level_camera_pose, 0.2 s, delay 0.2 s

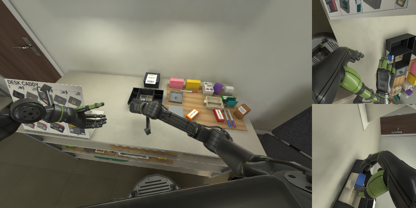R -98 537 414, 9 75 66, -99 0 14, 51, tips 15 14 124, 24 79 125, 6 80 125, -10 40 66, -21 39 60. L -244 411 298, 88 24 41, 29 -95 -7, 96, tips 15 12 123, 21 -106 124, 4 -106 125, -13 -107 122, -28 -104 102. Base. Head -8 50. Camera 617, 0 77 64, 100 0 0
R475634354509575566401500514051t500500500i500500500m500500500r500500500l500500500 L439603324588524541529405493096t500500500i500500500m500500500r500500500l500500500 B500500500 E500500

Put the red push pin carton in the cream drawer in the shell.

R475634354509575566401500514019t500517500i500482500m500482500r500500499 E500499
